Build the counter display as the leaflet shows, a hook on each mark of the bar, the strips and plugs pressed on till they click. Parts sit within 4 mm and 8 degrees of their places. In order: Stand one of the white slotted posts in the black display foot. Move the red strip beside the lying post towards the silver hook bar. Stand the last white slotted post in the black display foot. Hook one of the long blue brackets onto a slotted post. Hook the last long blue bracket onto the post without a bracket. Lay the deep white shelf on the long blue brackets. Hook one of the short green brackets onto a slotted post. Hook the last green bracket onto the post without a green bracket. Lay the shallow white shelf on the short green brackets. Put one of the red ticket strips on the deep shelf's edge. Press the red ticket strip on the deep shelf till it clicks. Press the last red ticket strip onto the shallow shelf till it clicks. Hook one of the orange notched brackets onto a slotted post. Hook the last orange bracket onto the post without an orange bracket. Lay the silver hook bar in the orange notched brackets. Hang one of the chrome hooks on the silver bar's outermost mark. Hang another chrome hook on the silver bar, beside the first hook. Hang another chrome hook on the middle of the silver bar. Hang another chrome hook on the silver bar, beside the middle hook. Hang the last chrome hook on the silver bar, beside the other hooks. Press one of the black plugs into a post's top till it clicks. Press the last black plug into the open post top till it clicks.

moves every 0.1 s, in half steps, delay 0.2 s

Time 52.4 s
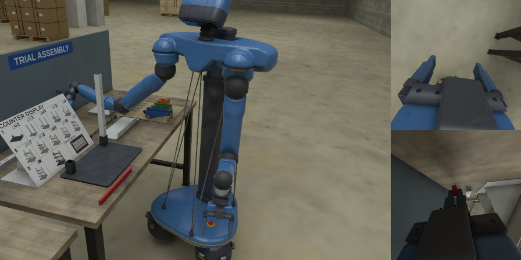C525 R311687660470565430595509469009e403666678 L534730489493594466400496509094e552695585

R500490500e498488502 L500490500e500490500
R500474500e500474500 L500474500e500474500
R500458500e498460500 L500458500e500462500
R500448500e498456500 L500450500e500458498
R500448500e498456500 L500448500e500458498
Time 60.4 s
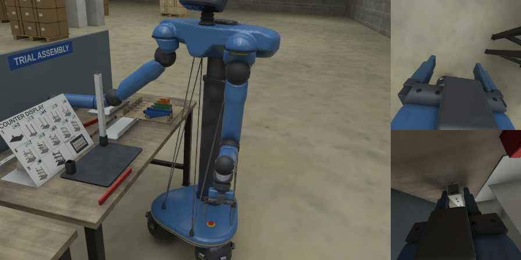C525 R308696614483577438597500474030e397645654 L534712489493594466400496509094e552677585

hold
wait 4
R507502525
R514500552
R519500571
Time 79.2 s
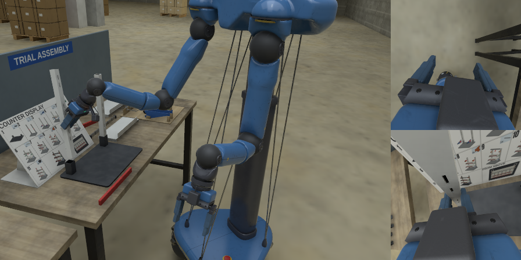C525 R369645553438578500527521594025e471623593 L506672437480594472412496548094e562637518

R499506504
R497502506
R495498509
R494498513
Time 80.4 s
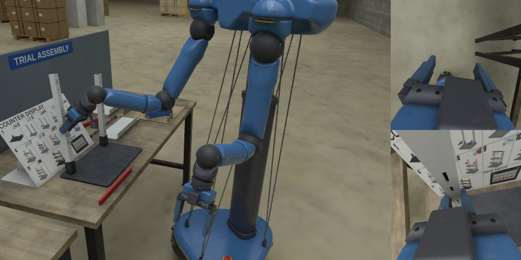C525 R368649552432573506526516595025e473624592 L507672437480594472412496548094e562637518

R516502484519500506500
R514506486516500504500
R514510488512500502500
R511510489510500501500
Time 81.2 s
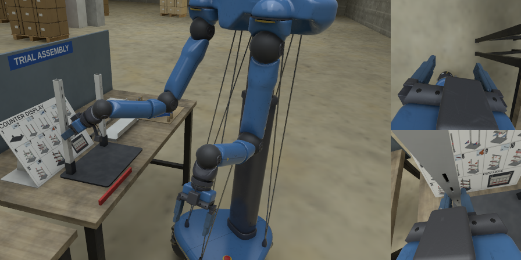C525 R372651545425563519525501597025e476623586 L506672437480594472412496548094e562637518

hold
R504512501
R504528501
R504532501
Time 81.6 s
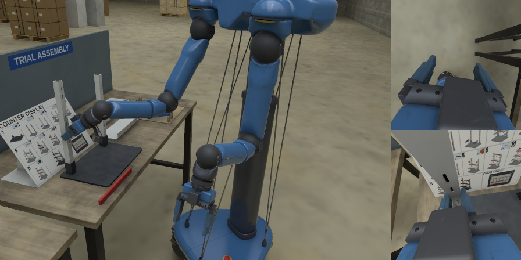C525 R372652545425563519525500597025e476623586 L506672438480594472412496548094e562637518

R502528500
R504524501
R504520501
R504518501
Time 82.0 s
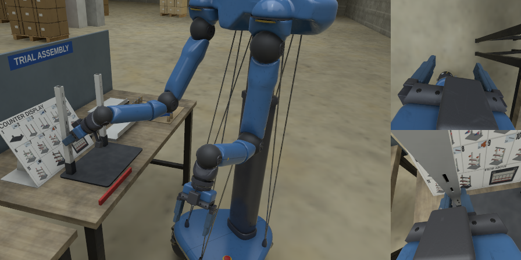C525 R372658545425563520525500597025e476624586 L507672437480594472412496548094e562637518

R502514502
R502508502
hold
hold
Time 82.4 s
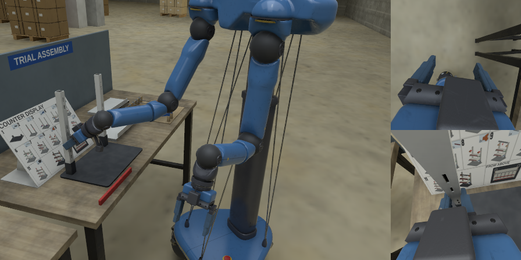C525 R372662545425563520525500597025e476624586 L507672437480594472412496548094e562637518

hold
R500498500500500500500
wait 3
R502496500
hold
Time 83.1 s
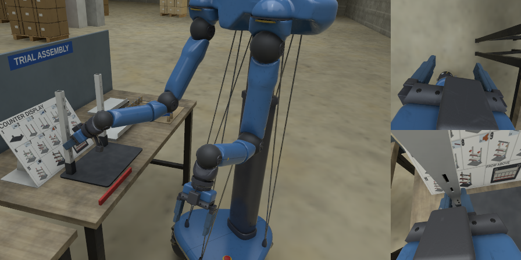C525 R372662545425563520525500597025e476624586 L507672438480594472412496548094e562637518

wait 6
R502498500500500500530
hold
hold
hold
hold
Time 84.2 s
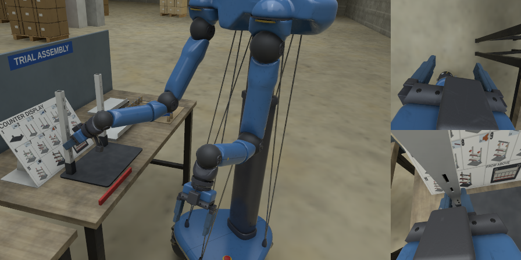C525 R372662545424563520525500597025e476624586 L507672438480594472412496548094e562637518

hold
R502500500
R518490498501500496500
R537476495
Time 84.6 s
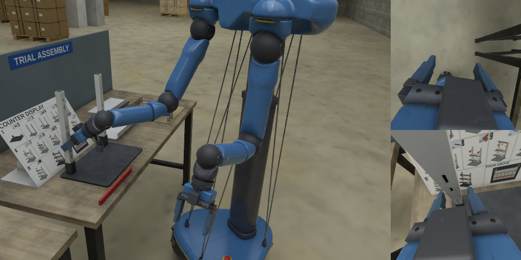C525 R373662545424563520525500597055e476624586 L507672438480594472412496548094e562637518

R550464500
R557460513498500498500
R552476547499500494500
R542498582499500492500
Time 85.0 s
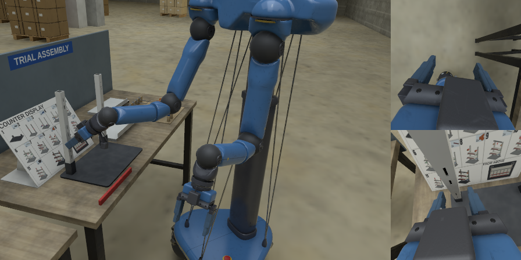C525 R380657544426564520525500597055e481626588 L507672437480594472412496548094e562637518

R535512601497500490500
R535514607497502490500
R535514605499502490500
R537512602499500490500
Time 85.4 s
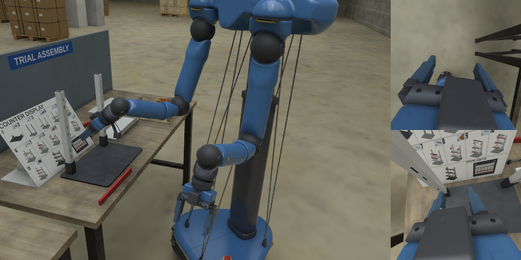C525 R390655559429568518524500597055e490633600 L507672437480594472412496548094e562637518

R537510602497500492500
R535508605497502492500
R535508605497502490500
R537508602499500490500
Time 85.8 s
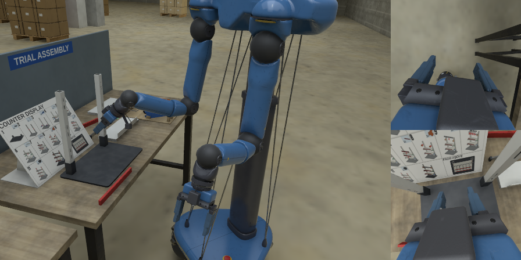C525 R398658582435574516524500597055e502637612 L507672437480594472412496548094e562637518

R537510602499500490500
R537512604497500490500
R537512604497502490500
R537512606499502490500
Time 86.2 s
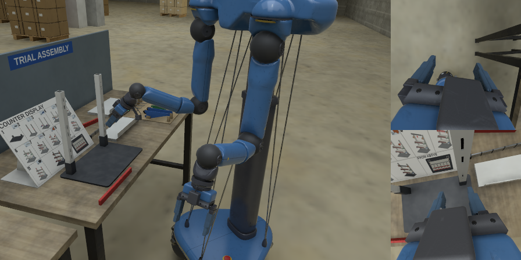C525 R406660605441579515524500597055e514637619 L507672438480594472412496548094e562637518

R537514604499500490500
R537516604499500490500
R535514603499502490500
R535510603497502490500
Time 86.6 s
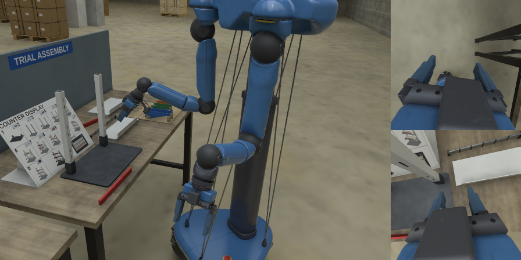C525 R414663628447584513524500597055e522637619 L507672438480594472412496548094e562637518

R535510603497500490500
R535510603499500490500
R537508604500502488500
R541508606500502488500
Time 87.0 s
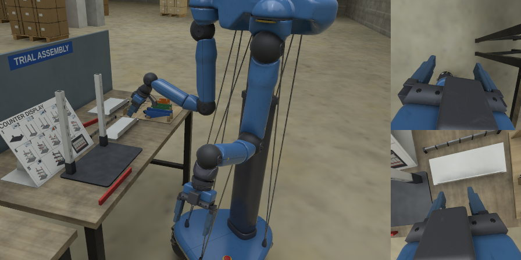C525 R422666651453588511524501597055e521637615 L507672438480594472412496548094e562637518

R541510606497500490500
R539510606497500490500
R539510604500502488500
R537510602500502488500
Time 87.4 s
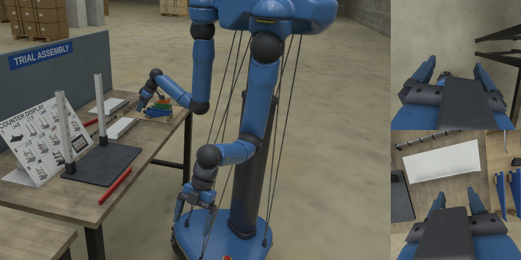C525 R430668674460591509524501597055e513637618 L507672438480594472412496548094e562637518

R529508586499500490500
R520504565499500492500
R510502535
R502500512
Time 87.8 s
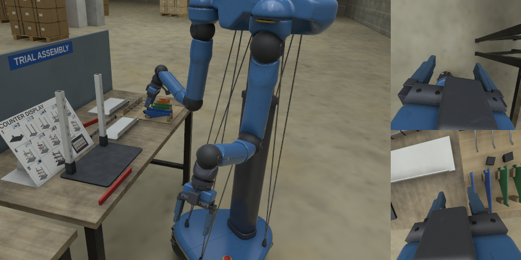C525 R438670695466594508524501597055e505637629 L507672438480594472412496548094e562637518

hold
hold
hold
R499510510500500500469
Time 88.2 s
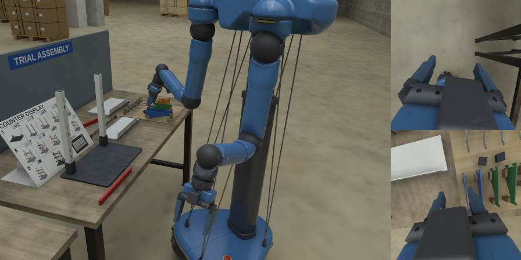C525 R440670700468595508525500597055e503636632 L507672438480594472412496548094e562637518

R500520518
R501524520
R502524518500502500500
R502524518
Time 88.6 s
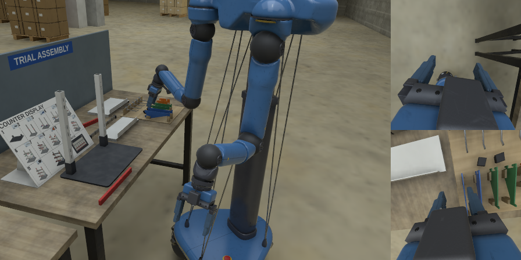C525 R439673702468595508524500597038e502636633 L507672438480594472412496548094e562637518

R502524516
R500526512
R499528510
R499528506
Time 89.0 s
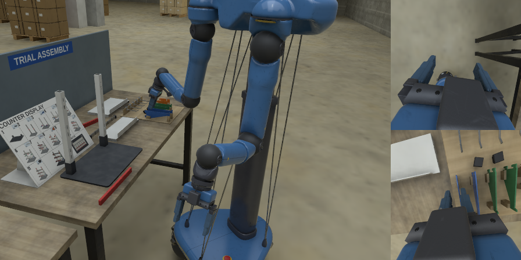C525 R440678705469595508525501597024e502636634 L507672438480594472412496548094e562637518

R498528502
R498530500
R498528500
R500516500
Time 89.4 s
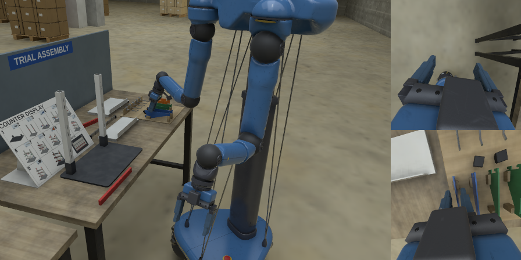C525 R439684707468595508525500597024e502635635 L507672438480594472412496548094e562637518

R500504500
hold
hold
R500500500502500500476
hold
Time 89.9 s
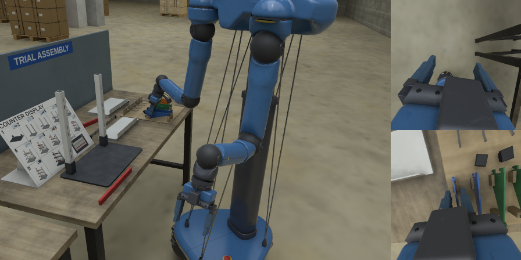C525 R439688707469595508525500597024e502635635 L507672438480594472412496548094e562637518

hold
R500498500
hold
hold
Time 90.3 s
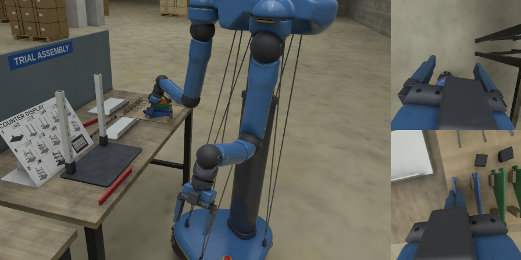C525 R439688707468594509525500597003e502636634 L507672438480594472412496548094e562637518

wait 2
R500474500
R496448498
R494428487
R491422473
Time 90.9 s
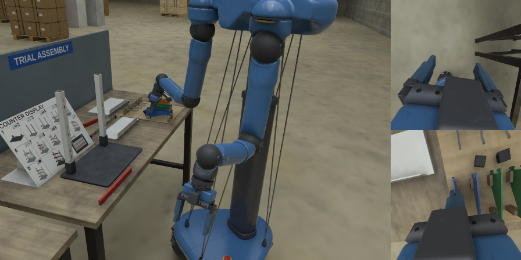C525 R439685707468594509526499597002e502636634 L507672438480594472412496548094e562637518

R483446441
R475478410
R473494394
R475496394498500500500
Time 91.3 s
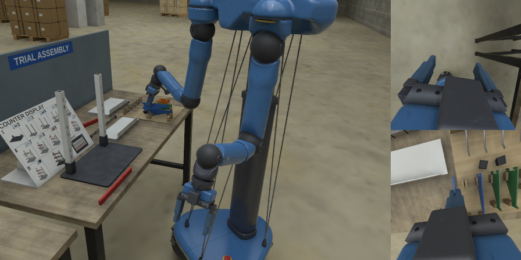C525 R436672697469594509526499597002e502636632 L507672438480594472412496548094e562637518

R477496396
R475496398
R473498398
R471500395
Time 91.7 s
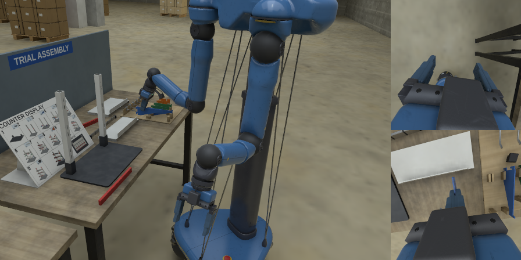C525 R430671674469595509526499597002e508637622 L507672437480594472412496548094e562637518

R469500393
R469500395
R471500395
R471500395
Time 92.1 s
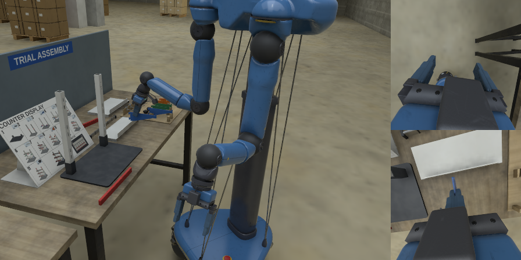C525 R424671651469595509526499597002e514637618 L507672438480594472412496548094e562637518

R471500395
R471500395
R469500397
R469498397
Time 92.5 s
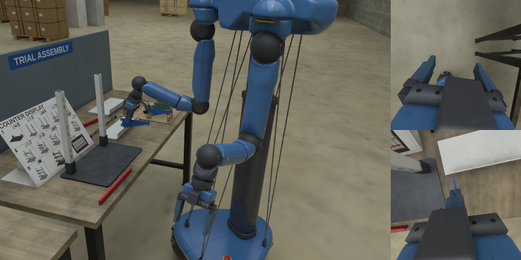C525 R418671629469595509526499597002e513637619 L507672438480594472412496548094e562637518

R471494395
R473492394
R471492394
R471494394
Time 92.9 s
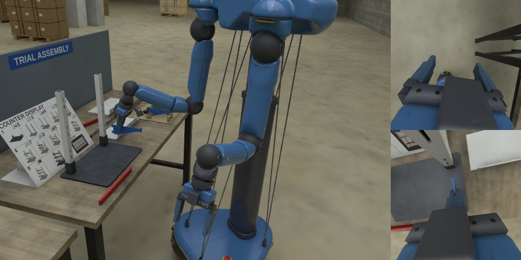C525 R411670606469595509526499597002e506637618 L507672438480594472412496548094e562637518

R473496394
R473498394
R473496396
R473494398
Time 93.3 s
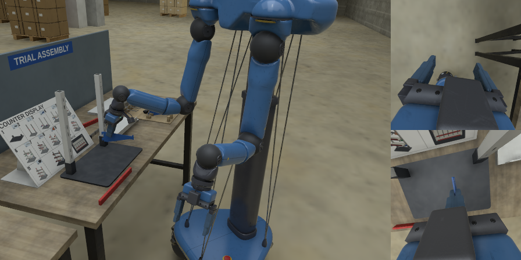C525 R405669583469595509526499597002e495636611 L507672438480594472412496548094e562637518

R472494400
R474494402
R478494419
R484496439
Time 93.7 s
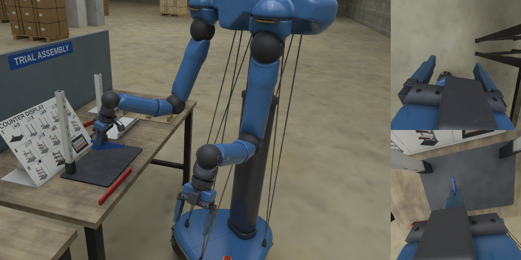C525 R399669560469595509526499597002e484631600 L507672438480594472412496548094e562637518

R492498469
hold
hold
R500498502
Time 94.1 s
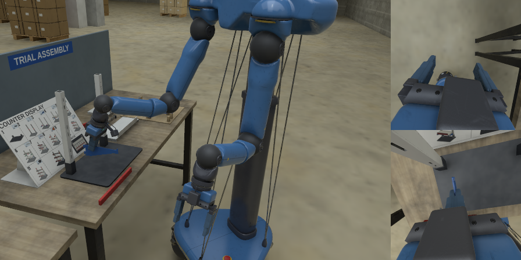C525 R397668549469595509526500597002e477626592 L507672437480594472412496548094e562637518

R498498498500498500500
R484502484500496500500
R468506470500494500500
R460506463500492500500
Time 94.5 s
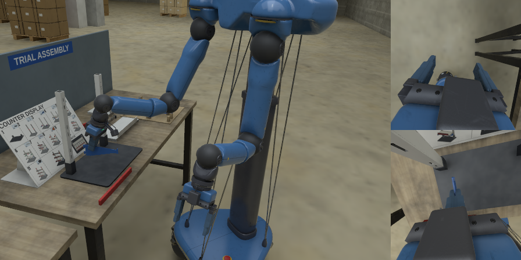C525 R395668548469595508524500597002e476625591 L507672438480594472412496548094e562637518

R460506465498492500500
R467502478
R473500492500498500500
R482500502500498500500
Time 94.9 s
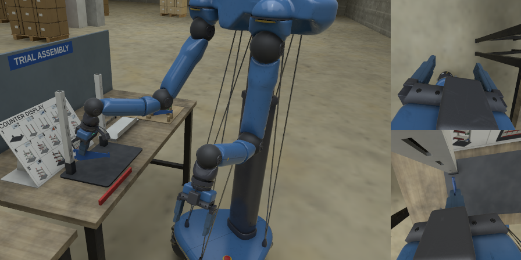C525 R387670541468595506520500598002e469619585 L507672437480594472412496548094e562637518

R489498505
R491498505
R489498505
R489498507
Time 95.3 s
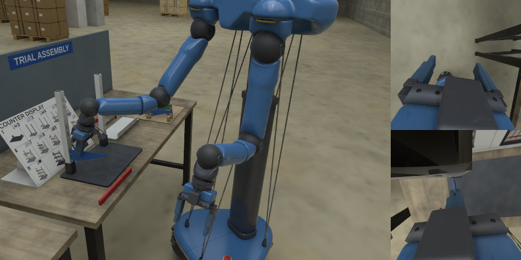C525 R385670541469595506518500598002e467618585 L507672437480594472412496548094e562637518

R489498509
R491498509
R491498511
R491498511
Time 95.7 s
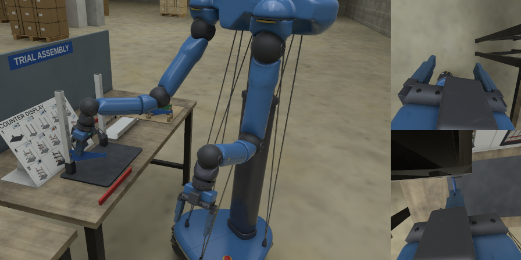C525 R385670541469595505518500598002e467618585 L507672437480594472412496548094e562637518

R490498513
R490498513
R490498513
hold
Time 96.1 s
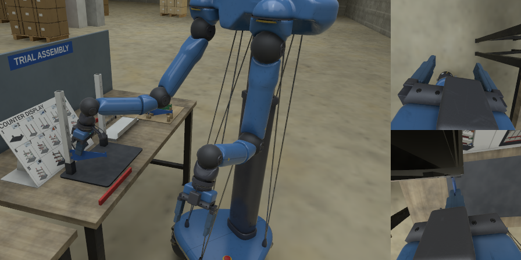C525 R385670541469595505518500598002e467618585 L507672437480594472412496548094e562637518

R489500511
R487500508500508502500
R483500506500512502500
R481498506502512502500
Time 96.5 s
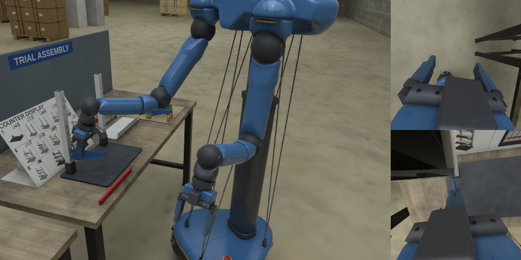C525 R385670542469595505518500598002e467619586 L507672437480594472412496548094e562637518

R481498504502510502500
R483498504
hold
hold
